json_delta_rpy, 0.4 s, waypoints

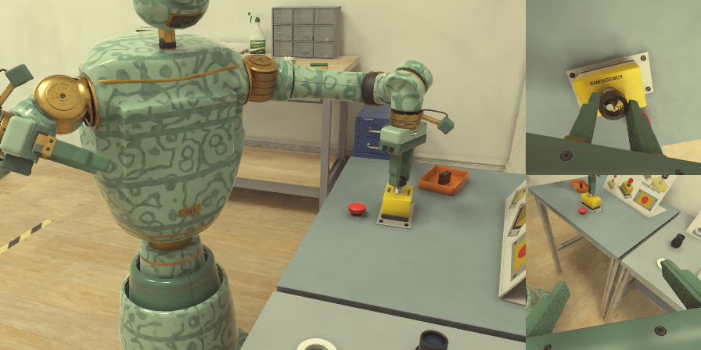R 451 -266 1099, 24 85 -47, 94 -7 35, 110. L 487 361 940, 0 0 -100, 17 -98 0, 32. Base. Camera 1137 -410 1345, -78 50 -38, 54 84 -2

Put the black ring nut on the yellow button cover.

{"left": {"position": {"x": -0.6, "y": 2.2, "z": -6.1}, "rotation": {"roll": 0.0, "pitch": 0.0, "yaw": -0.1}, "grip": 0.17}}
